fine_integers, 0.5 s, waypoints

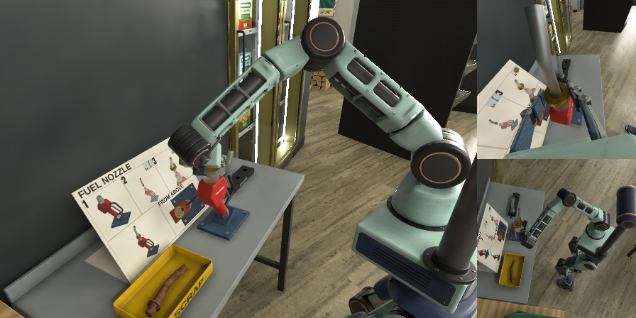R 519 277 281, 59 -56 -59, -69 -73 1, 53. Camera -152 719 720, 68 -56 -47, -63 -77 0
51917,27664,28055,23526,-9282,11975,5341

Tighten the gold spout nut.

52002,28058,28150,21302,-12081,10863,7261
